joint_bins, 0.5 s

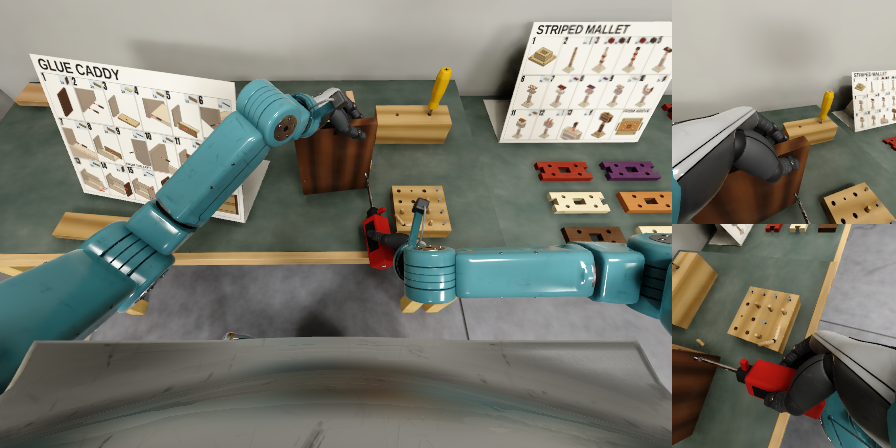R joints 46 37 -94 123 8 -85 -158, 373 -96 860, 59 58 -57, 9 -74 -66, 36, tips 15 20 124, 20 70 125, 5 71 125. L joints 41 11 -44 93 27 -59 66, 543 -47 989, 1 -67 -74, -100 -4 2, 11, tips 17 -35 124, 21 -62 125, 4 -61 125. Torso joints 372. Base. Head 0 62. Camera 110 0 1409, 47 0 -88, 0 -100 0

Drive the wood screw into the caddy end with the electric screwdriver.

129 127 129 126 130 130 127 55 128 128 128 128 128 128 128 128 128 128 128 128 128 128 128 128 0 128 128 128 128 128 128 128 128 128 128 128 128 128 128 128
